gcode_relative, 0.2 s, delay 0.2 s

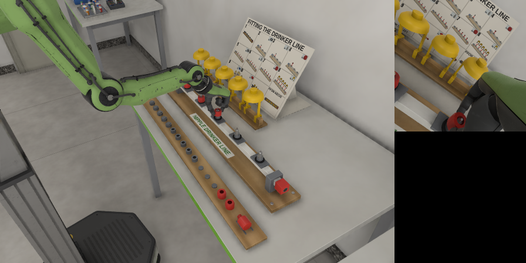R 563 -221 111, 0 0 -100, 99 -17 0, 11, tips 16 29 124, 16 65 125, 7 45 63, -11 43 56. Base. Camera -48 -939 786, 45 63 -63, 78 -62 -7

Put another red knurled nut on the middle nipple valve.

G91 G1 X-0.3 Y-0.3 Z-4.0 A0.0 B0.0 C0.0 S0.0
